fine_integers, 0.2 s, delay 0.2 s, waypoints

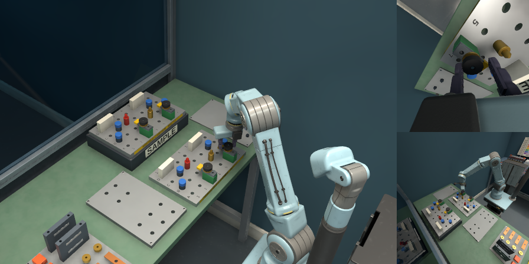R 441 -274 948, 0 0 -100, 64 77 0, 44. Base. Camera -135 824 2070, 42 -63 -66, -81 -58 4
44071,-27358,94842,10715,29515,-23,4352,0,0,0

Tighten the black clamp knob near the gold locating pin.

44487,-28122,94837,3669,31289,-121,4353,0,62,2
